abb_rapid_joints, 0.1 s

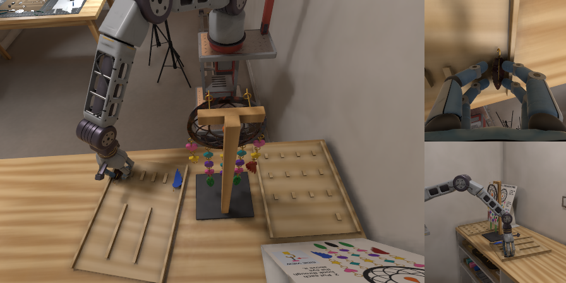R joints 37 67 69 -11 41 72, 773 -452 833, -2 -13 -99, -19 -97 14, 24, tips 19 -20 147, 18 20 147, -18 20 147, -18 -20 147. Torso joints 513. Base. Camera 1146 -105 1551, -56 1 -83, 6 100 -2
MoveAbsJ [37.0,66.7,69.2,-10.5,40.9,72.1], vmax, fine, tool0;
g_MoveTo 24.0;
Set_thumb [18.5,-20.1,147.0];
Set_index [18.4,19.8,146.6];
Set_middle [-18.4,20.0,146.5];
Set_ring [-18.4,-19.6,146.9];
Set_torso [512.9];
Set_base [0.0,0.0,0.0];

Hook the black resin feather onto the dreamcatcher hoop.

MoveAbsJ [37.0,66.7,69.2,-10.5,41.0,72.1], vmax, fine, tool0;
g_MoveTo 24.5;
Set_thumb [18.5,-19.6,146.8];
Set_index [18.4,20.4,146.3];
Set_middle [-18.4,19.5,147.0];
Set_ring [-18.4,-19.4,147.1];
Set_base [-0.2,0.0,0.0];
